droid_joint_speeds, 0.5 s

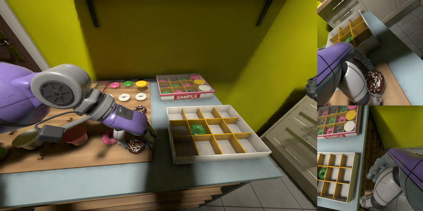R joints 132 84 -65 75 -63 111 -148, 411 -440 181, -41 68 -61, 81 -3 -59, 39, tips 15 20 124, 21 74 125, 4 74 125, -12 75 122. L joints 127 53 -84 130 102 -59 -15, 391 48 29, 0 1 -100, -1 100 1, 50, tips 15 -13 124, 24 -78 125, 7 -78 125, -10 -41 63. Torso joints 233. Base. Camera 221 -6 323, 76 -5 -65, -7 -100 0

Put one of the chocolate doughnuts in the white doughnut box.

[0.00, 0.00, 0.00, 0.00, 0.00, 0.00, 0.00, 0.59, 0.000, 0.000, 0.000, 0.000, 0.000, 0.000, 0.000, 0.000, 0.000, 0.000, 0.000, 0.000, 0.03, 0.00, 0.04, -0.01, 0.05, -0.03, 0.01, 0.63, 0.000, -0.002, 0.001, 0.000, 0.002, 0.003, 0.000, 0.000, 0.000, 0.000, -0.002, -0.004, 0.000, 0.000, 0.000, 0.000]
